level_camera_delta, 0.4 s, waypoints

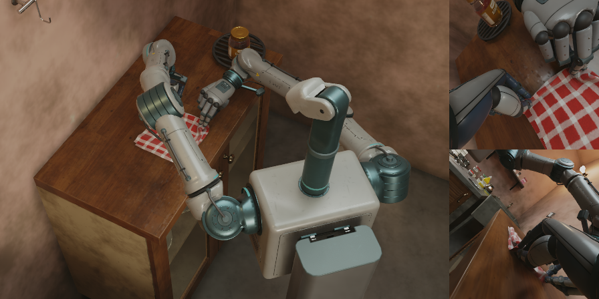R -37 1432 1220, -49 79 -38, -41 -59 -69, 0, tips 16 43 122, 22 56 121, 7 53 125, -8 29 64, -17 31 56. L -143 1431 1281, -21 91 -35, -46 -41 -79, 0, tips 18 -43 123, 23 -57 122, 6 -51 123, -8 -29 64, -17 -31 56. Camera 2358, 1 79 61, 100 -1 0

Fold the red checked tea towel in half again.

R500500500500500500501t501516491i499496499m498489493r499501502l500499504 L501500501500500500500t500482489i498506498m499508494r499500503l500499504
